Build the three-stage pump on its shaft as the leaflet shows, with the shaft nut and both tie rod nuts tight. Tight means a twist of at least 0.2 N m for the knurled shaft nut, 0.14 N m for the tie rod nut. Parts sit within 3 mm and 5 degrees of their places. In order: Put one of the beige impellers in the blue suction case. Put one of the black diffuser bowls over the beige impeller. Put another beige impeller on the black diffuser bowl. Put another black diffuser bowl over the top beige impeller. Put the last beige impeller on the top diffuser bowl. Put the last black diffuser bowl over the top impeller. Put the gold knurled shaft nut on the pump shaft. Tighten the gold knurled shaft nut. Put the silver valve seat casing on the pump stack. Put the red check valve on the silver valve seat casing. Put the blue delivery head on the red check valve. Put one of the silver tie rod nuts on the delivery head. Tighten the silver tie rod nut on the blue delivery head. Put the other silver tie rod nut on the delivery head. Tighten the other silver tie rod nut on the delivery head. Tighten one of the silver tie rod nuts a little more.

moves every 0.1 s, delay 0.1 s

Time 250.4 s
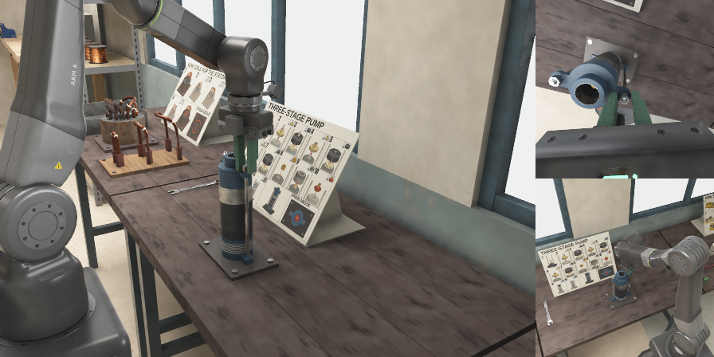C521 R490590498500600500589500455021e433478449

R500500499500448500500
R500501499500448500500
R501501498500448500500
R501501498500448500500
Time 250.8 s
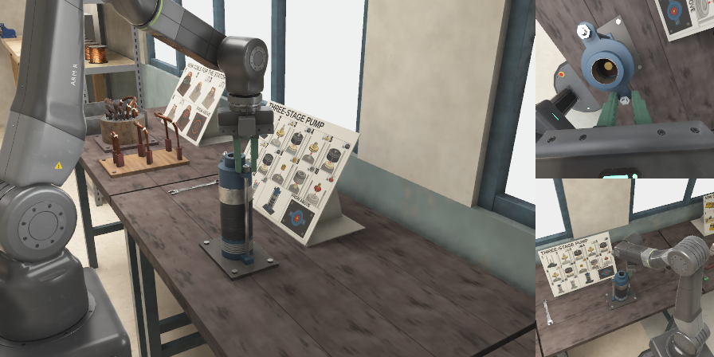C521 R490590498500600500595500533021e433478449

R500500499501448500500
R499500499501448500500
R500500498500447500500
R500501498500447500500
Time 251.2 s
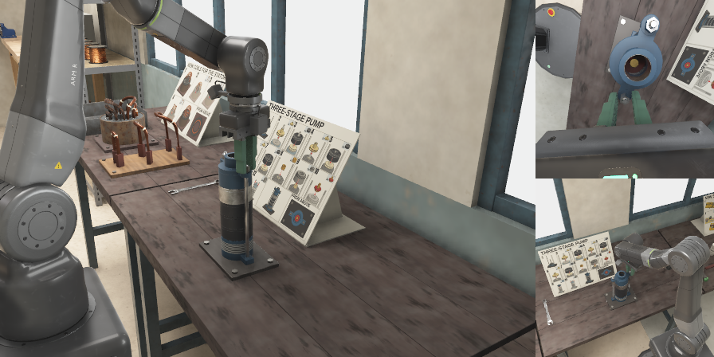C521 R490590498500600500542500591021e433478449

R500501499500448500500
R500500499500452500500
R501500499500470500500
R501501498
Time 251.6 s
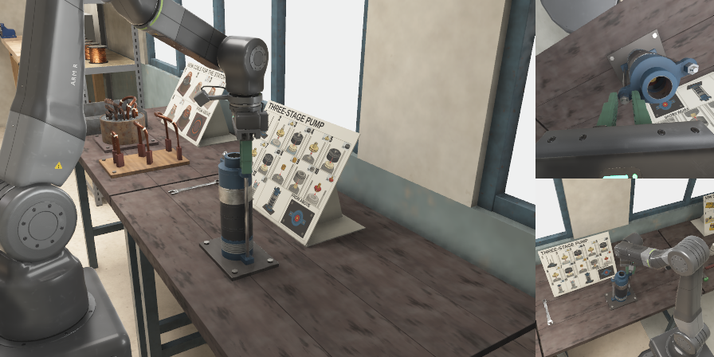C521 R490590498500600500477500597021e433478449

R500501498
R500501498500500500479
hold
R500500499
hold
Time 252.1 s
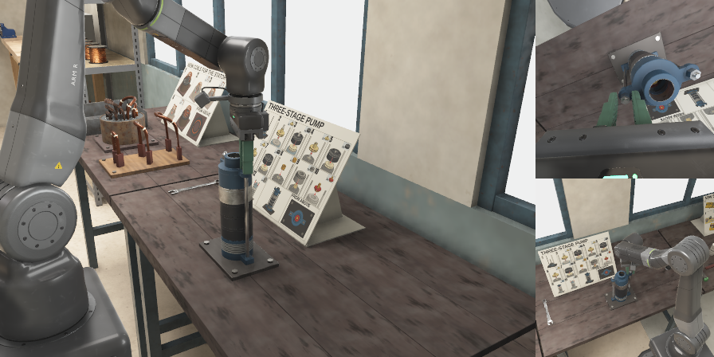C521 R490590498500600500476500597012e433478449

hold
hold
R500500498
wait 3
R500500498501522500500
R500500498500545500500
R500500498500552500500
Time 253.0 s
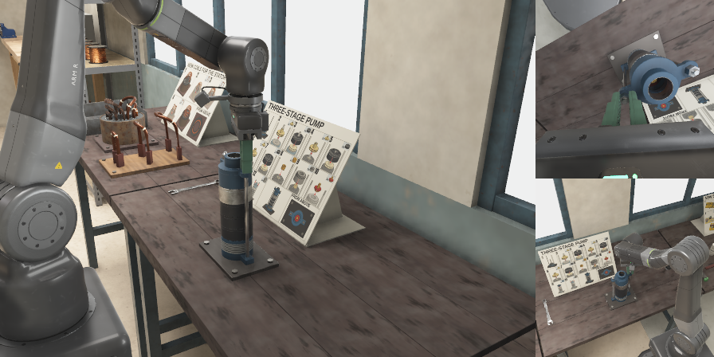C521 R490590498500600500500500600012e433478449

R500500498500552500500
R500500498500552500500
R500500498500552500500
R500500498500552500500
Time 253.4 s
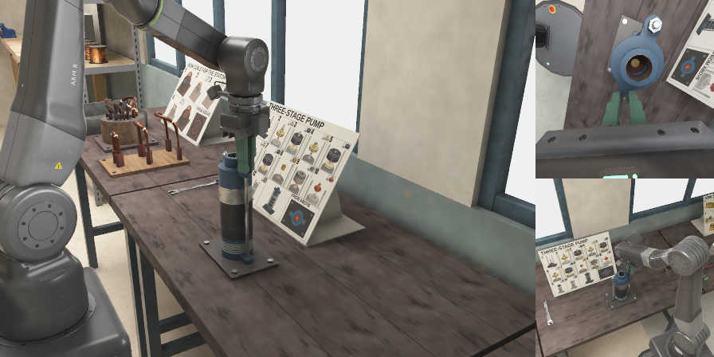C521 R490590498500600500572500570012e433478449

R500500498500552500500
R500500498500552500500
R500500498500552500500
R500500498500552500500
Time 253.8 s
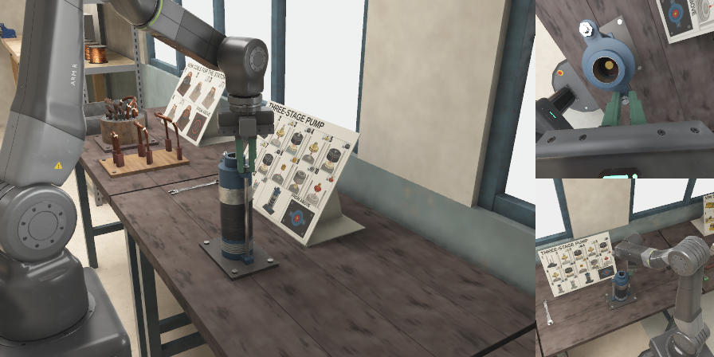C521 R490590498500600500600500497012e432478448

R500500498500552500500
R500500498500553500500
R501500498500553500500
R501500498500552500500
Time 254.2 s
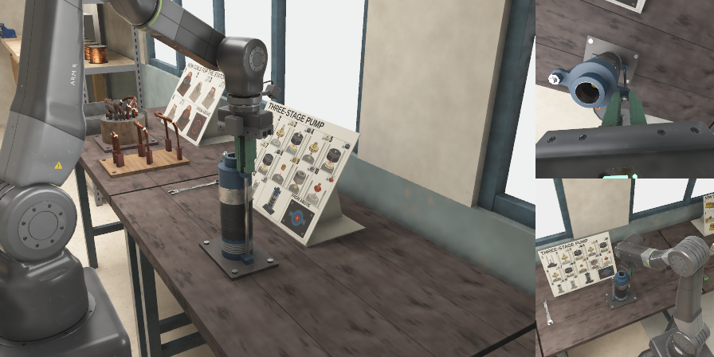C521 R490590498500600500566500425012e432478449

R501500498500552500500
R501500498500552500500
R501500498500552500500
R501500498500552500500
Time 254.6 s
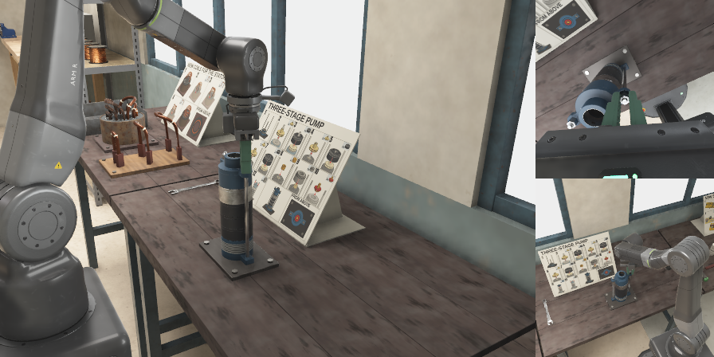C521 R490590498500600500492500400012e433478449

R501500498500552500500
R501500498500552500500
R501500497500552500500
R501500497500553500500
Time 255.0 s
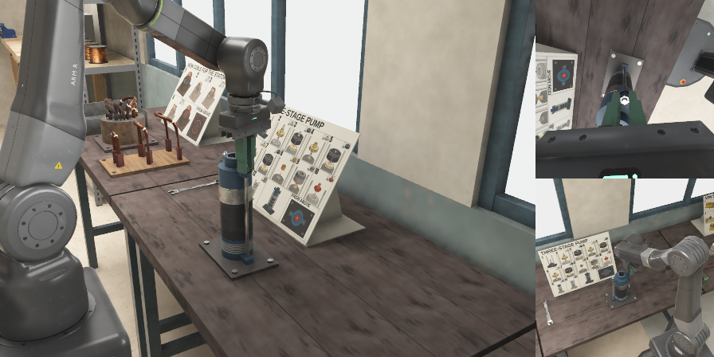C521 R490590498500600500423500436012e433478449

R500500497500553500500
R500500497500552500500
R500500497500548500500
R500500497500530500500
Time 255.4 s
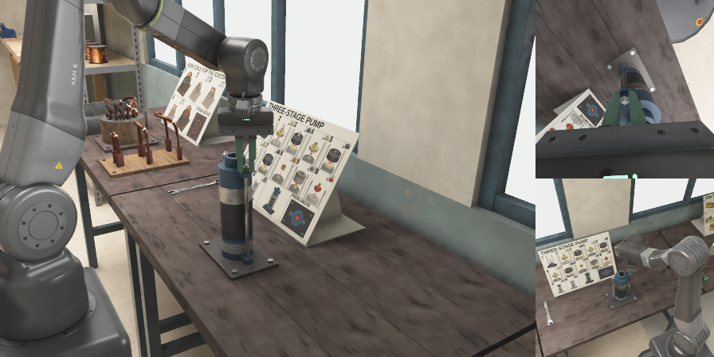C521 R490590498500600500401500511012e433478449

hold
hold
R500499497499500500500
hold
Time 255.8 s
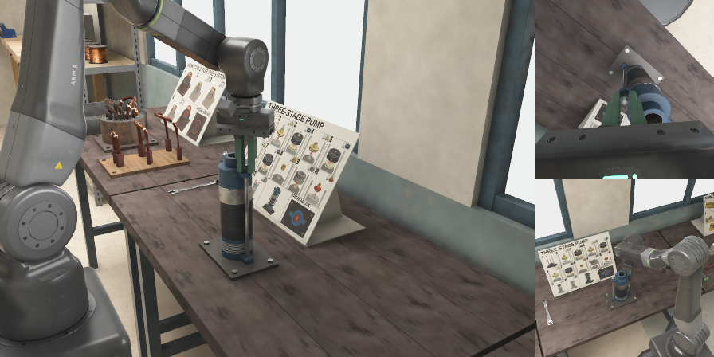C521 R490590498500600500404500528012e433478449

hold
R500500497500499500515
R500500497500499500509
hold
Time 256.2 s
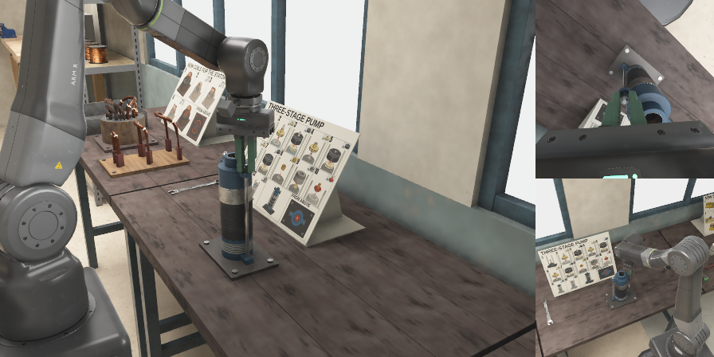C521 R490590498500600500404500528023e433478449

hold
hold
hold
hold
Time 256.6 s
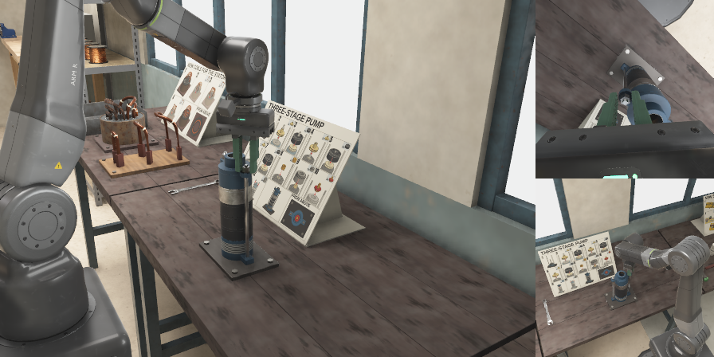C521 R490590498500600500404500528021e433478449

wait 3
R500501499
hold
hold
R500500499
hold
R500500499500497500500
R500501498500478500500
R500501498500458500500
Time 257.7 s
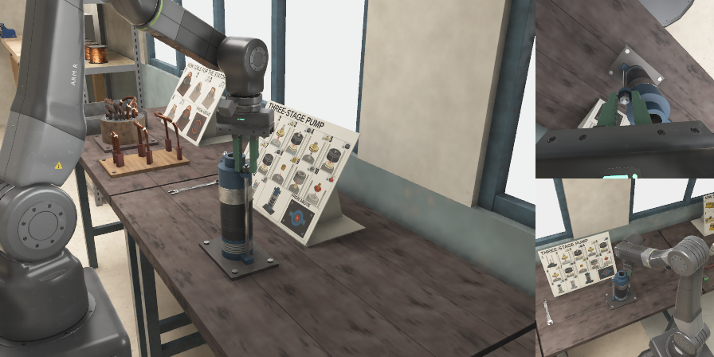C521 R490590498500600500402500521021e433478449

R500501499500449500500
R500500499500448500500
R500500498500448500500
R500500498500448500500
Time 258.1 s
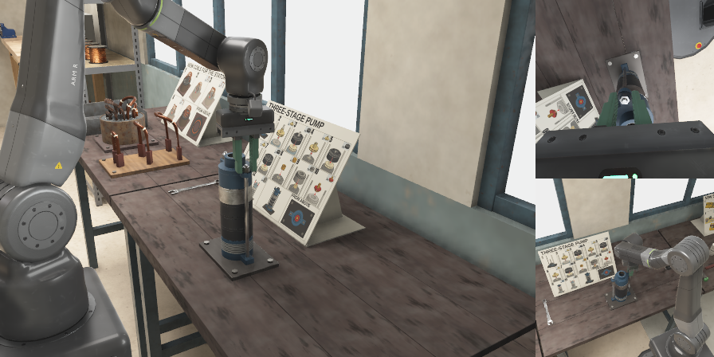C521 R490590498500600500415500447021e433478449

R500501499500448500500
R500501499500448500500
R500501498500448501500
R500500498500448501500
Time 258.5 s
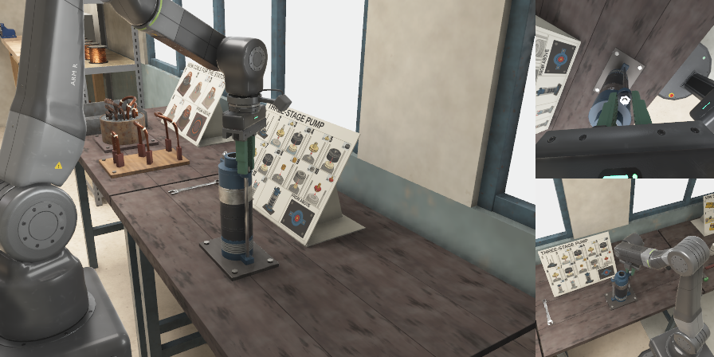C521 R490590498500600500479500402021e433478449

R501500499500447500500
R500501499500447500500
R500501498500448500500
R500500498500448500500
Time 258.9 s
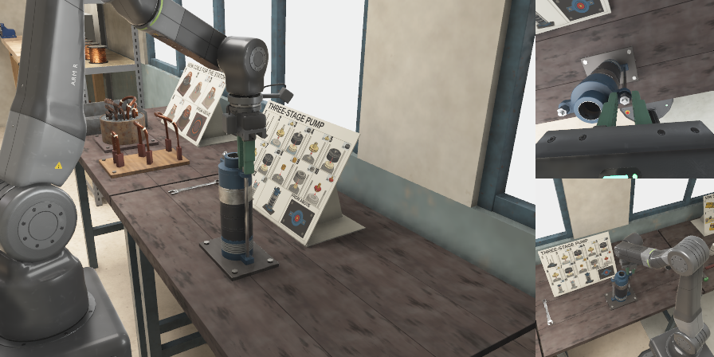C521 R490590498500600500556500417021e433478449

R500500499500448500500
R500501499500448500500
R500501498500448500500
R500500498500448500500
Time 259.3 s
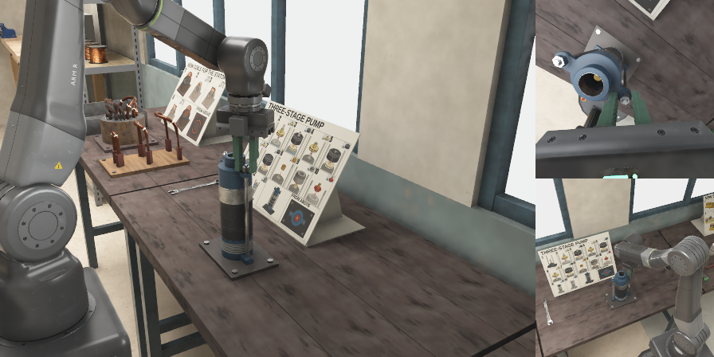C521 R490590498500600500599500483021e433478449

R500500499500448500500
R500501499500448500500
R500501499500448500500
R500500499500448500500
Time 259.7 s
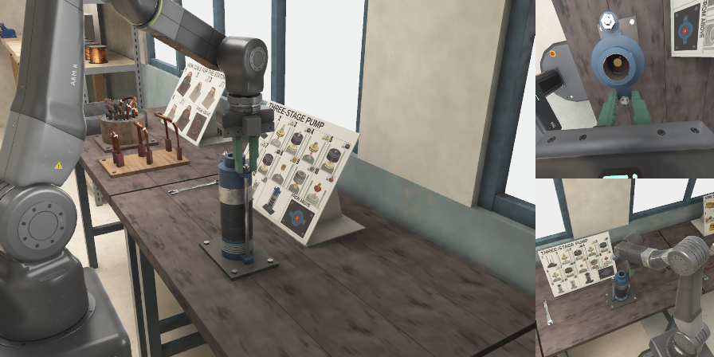C521 R490590498500600500581500559021e433478449

R500500498500447500500
R500500498500447500500
R500500498501448500500
R500501499501452500500
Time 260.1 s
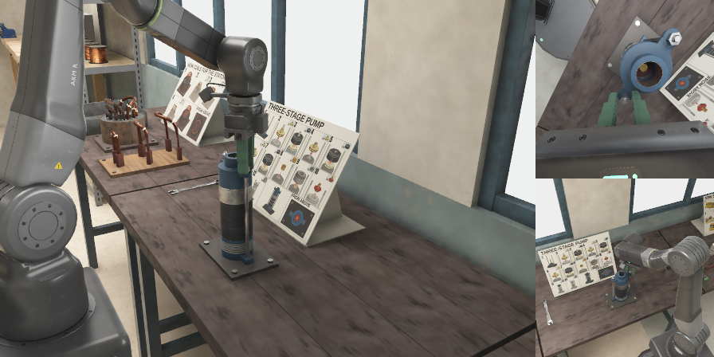C521 R490590498500600500512500599021e432478448

R500501499500470500500
hold
hold
R501500498500500500479
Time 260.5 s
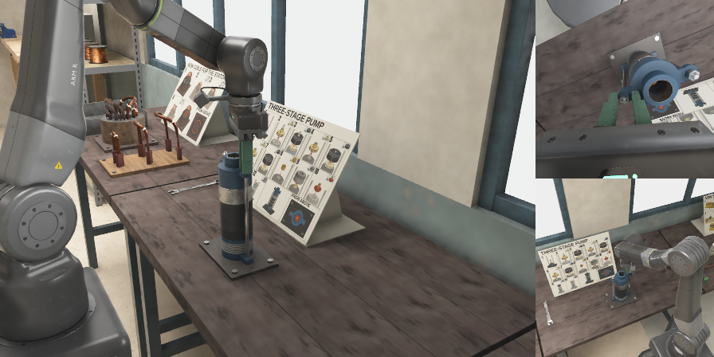C521 R490590498500600500476500597021e432478449

hold
hold
hold
hold
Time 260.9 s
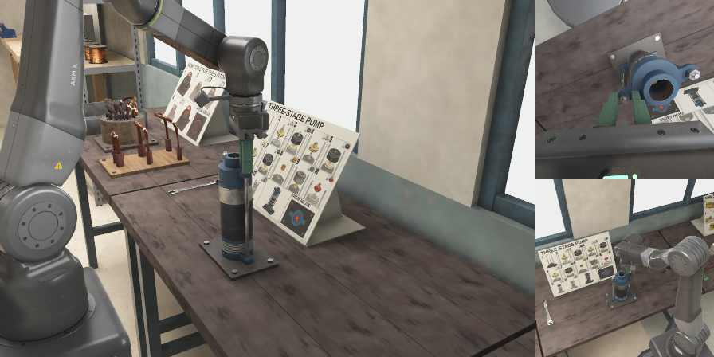C521 R490590498500600500476500597012e433478449

hold
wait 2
R500501499500523500500
R500501499500545500500
R500501499500551500500
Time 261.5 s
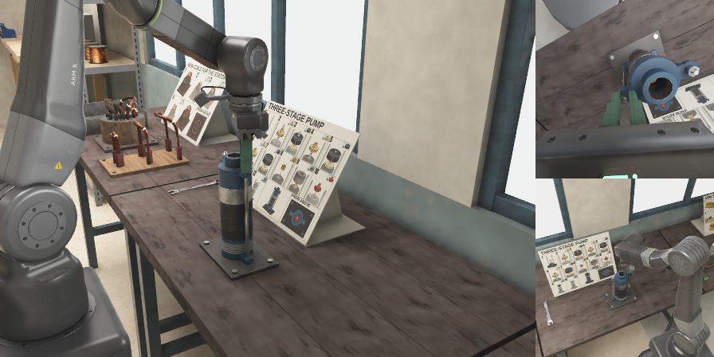C521 R490590498500600500500500600012e433478449

R500501499500552500500
R500501499500552500500
R500501499500552500500
R500501499500552500500
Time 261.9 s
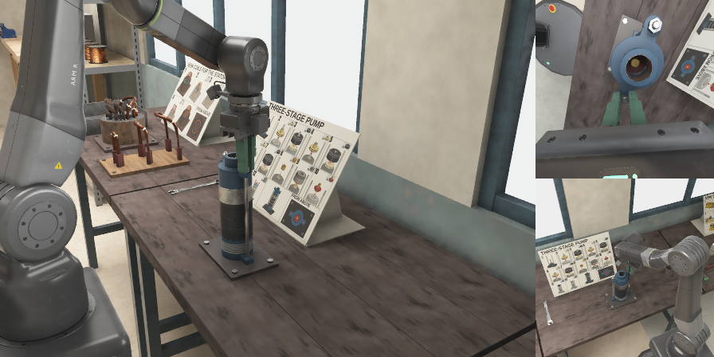C521 R490590498500600500572500570012e433478449

R500501499501552500500
R500501499501552500500
R500501499500552500500
R500501499500553500500
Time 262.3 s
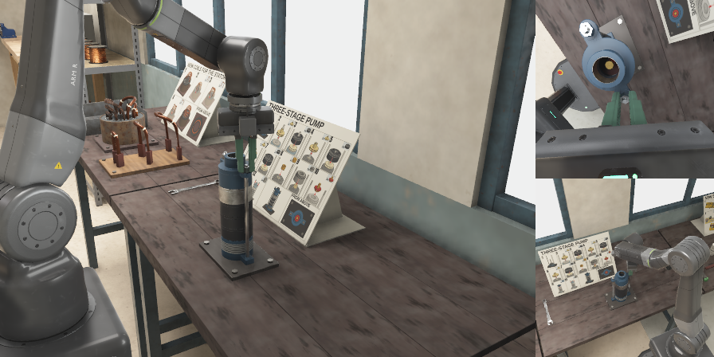C521 R490590498500600500600500497012e433478449

R500501499500553500500
R500501499500552500500
R501501499500552500500
R501501499500552500500
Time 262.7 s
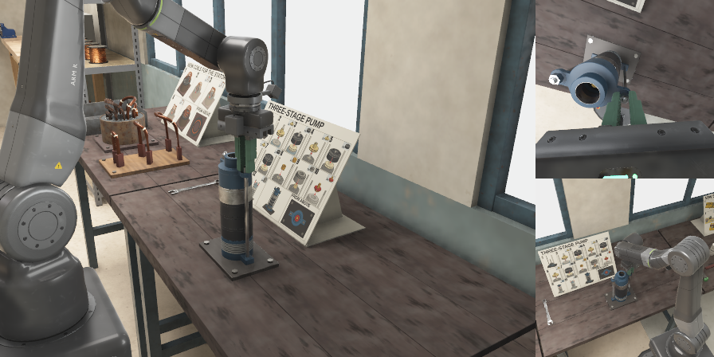C521 R490590498500600500567500425012e433478449

R501501499500552500500
R501501499500552500500
R501501499500552499500
R501501499500552499500
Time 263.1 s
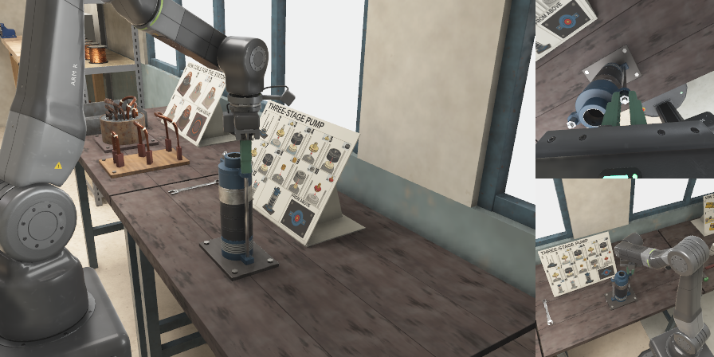C521 R490590498500600500492500400012e433478449

R501501499500552500500
R501501498500553500500
R501501498500553500500
R501502498500552500500
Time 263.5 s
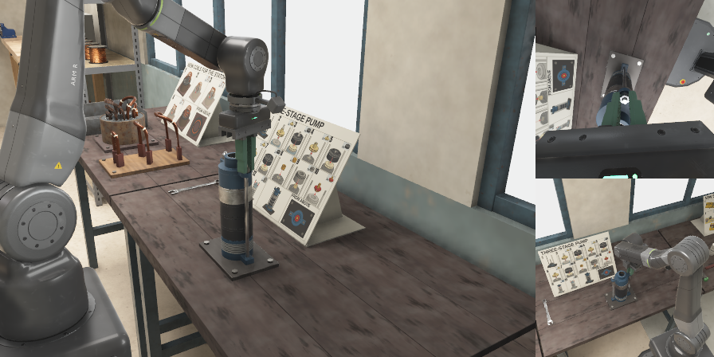C521 R490590498500600500423500437012e433478449

R500502498500552500500
R500501498500552500500
R500501498500548500500
R500501498500530500500
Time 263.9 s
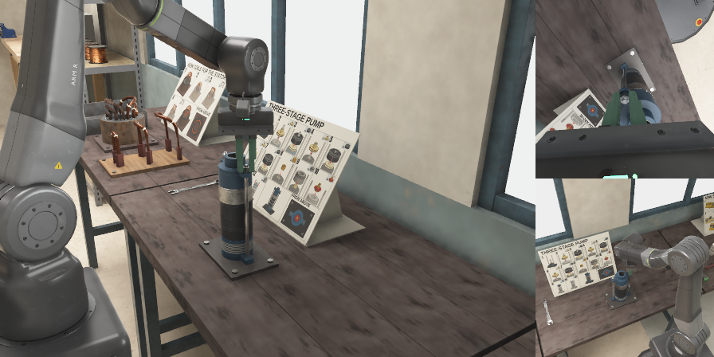C521 R490590498500600500401500511012e433478449

hold
hold
hold
R500501498500500500514
R500501498500500500509
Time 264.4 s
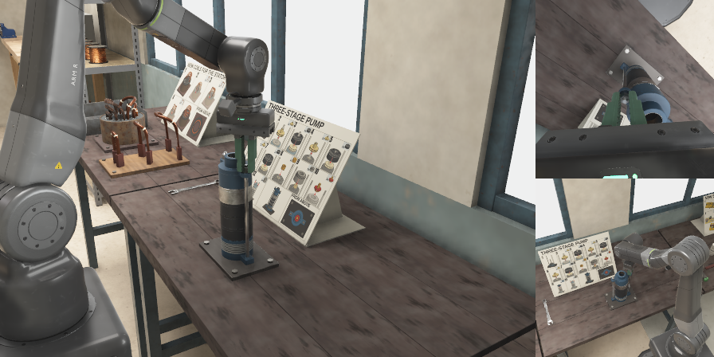C521 R490590498500600500404500528012e433478449

hold
hold
hold
hold
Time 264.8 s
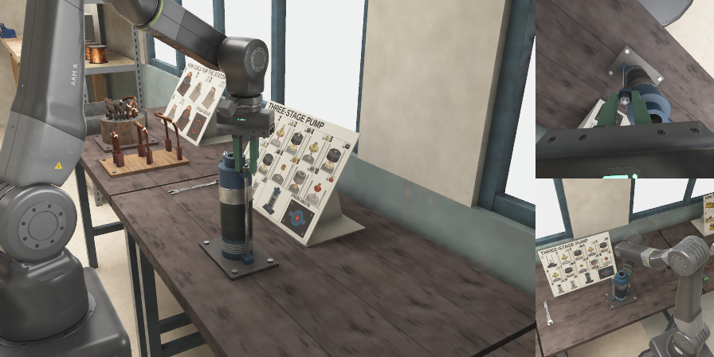C521 R490590498500600500404500528021e433478449

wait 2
R500501499500478500500
R500501499500456500500
R500500498500448500500
R500500498500448500500
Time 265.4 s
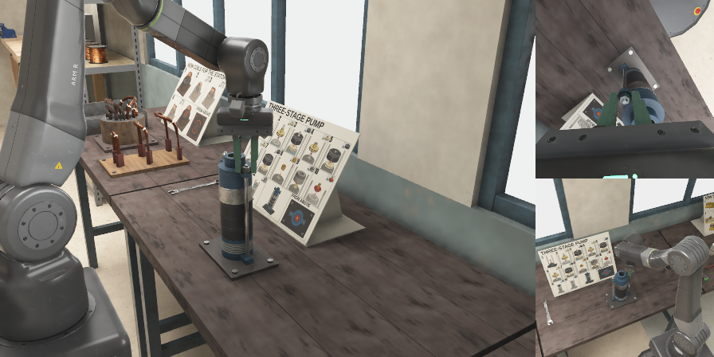C521 R490590498500600500401500485021e433478449

R500501498500448500500
R501501499500448500500
R501500499500448500500
R500500499500448500500
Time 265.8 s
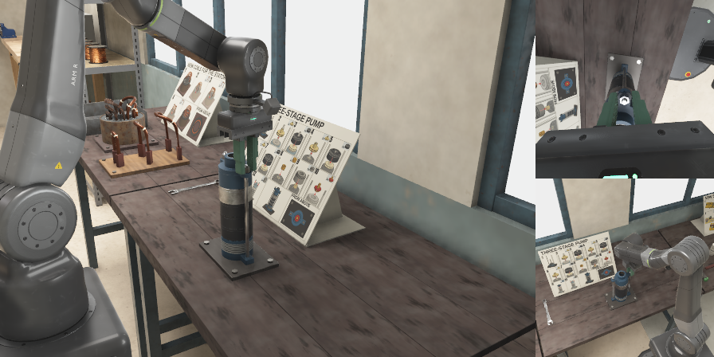C521 R490590498500600500442500418021e433478449

R499501498500448500500
R500501498500447501500
R500500499500447501500
R501500499500448500500
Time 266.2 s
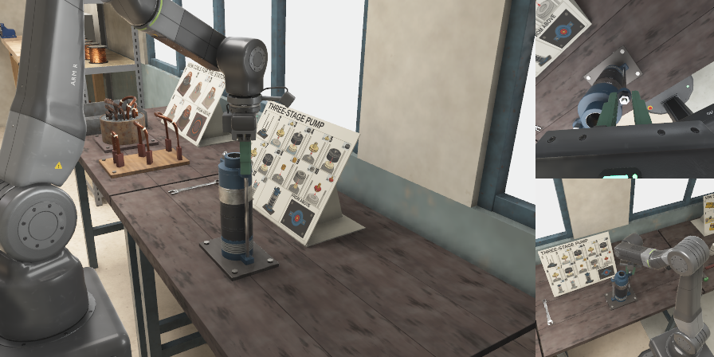C521 R490590498500600500520500402021e433478449

R500501499501448500500
R500501499500448500500
R500500498500448500500
R500500498500448500500
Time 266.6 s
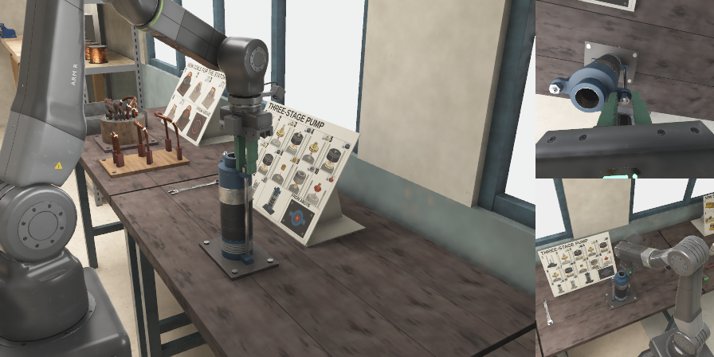C521 R490590498500600500584500446021e433478449

R500500498500448500500
R500501499500448500500
R500501499500448500500
R500500499500448500500
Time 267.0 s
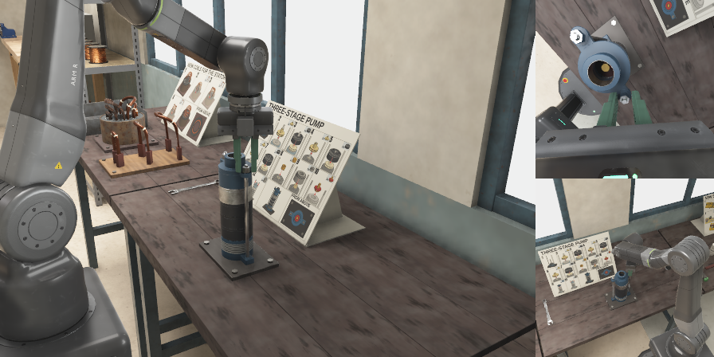C521 R490590498500600500597500523021e433478449

R500500498500448500500
R500501498500447500500
R500501499500447500500
R500500499500448500500
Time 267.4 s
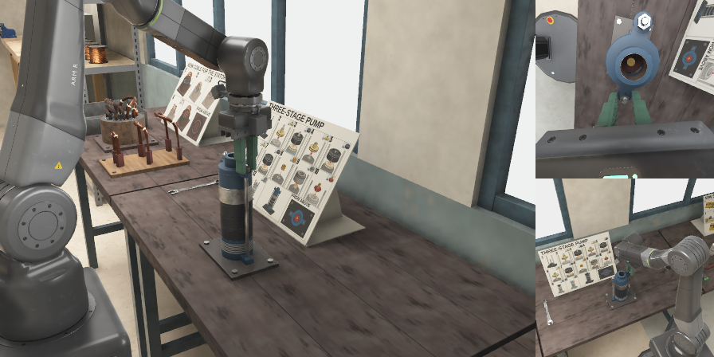C521 R490590498500600499550500586021e433478449

R500500498501448500500
R500501498501452500500
R500501499500470500500
hold
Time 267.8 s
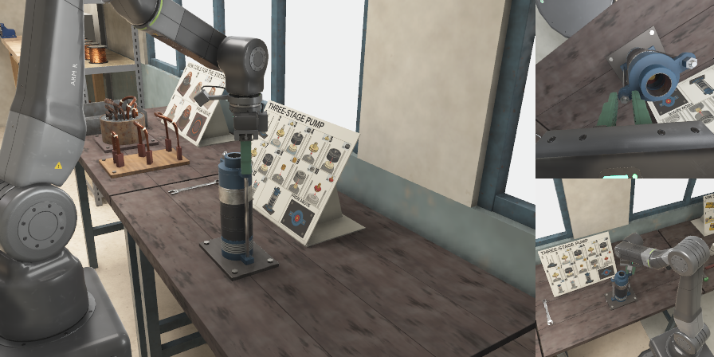C521 R490590498500600500480500598021e433478449

hold
R500500498500500500479
hold
hold
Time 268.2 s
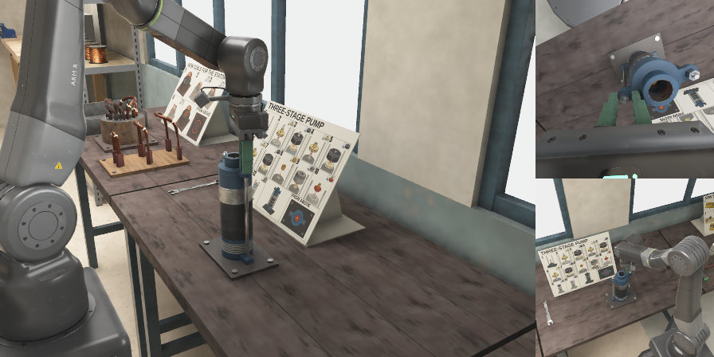C521 R490590498500600500476500597015e433478449

hold
hold
hold
R500501499500522500500
R500501499500544500500
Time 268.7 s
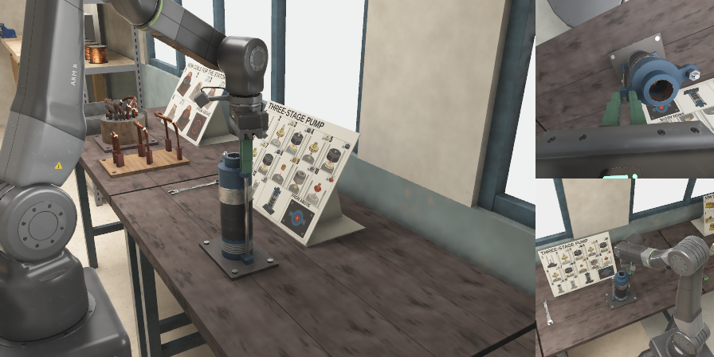C521 R490590498500600500490500599012e433478449

R500501499501550500500
R500501499500551500500
R500501499500551500500
R500501499500551500500
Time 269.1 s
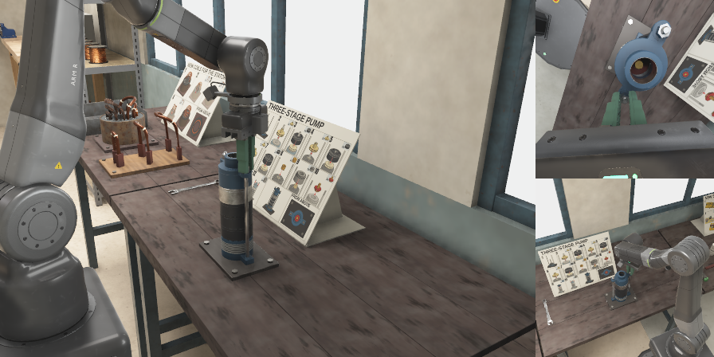C521 R490590498500600500563500578012e433478449

R500501499500551500500
R500501499500551500500
R500501499500551500500
R500501499500551500500
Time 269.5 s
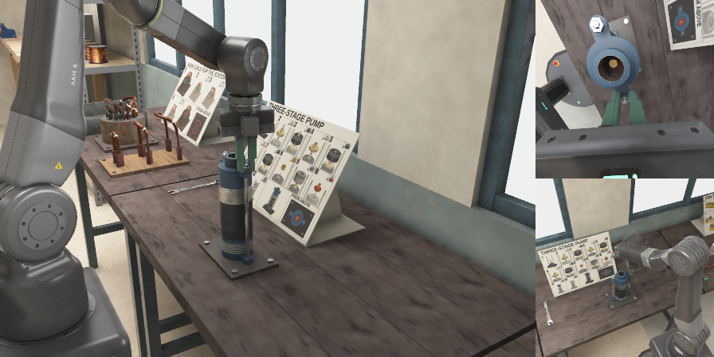C521 R490590498500600500599500511012e433478449

R500501499500551500500
R500501499500551500500
R500501499500551500500
R500501498500551500500
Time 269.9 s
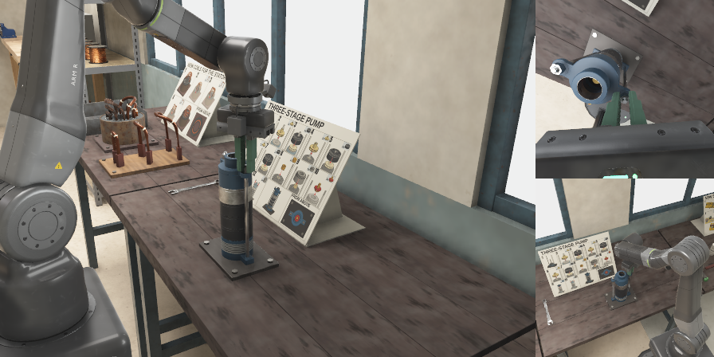C521 R490590498500600500578500437012e433478449

R500501499500551500500
R500501499500547500500
R500501499500529500500
R500501499500510500500
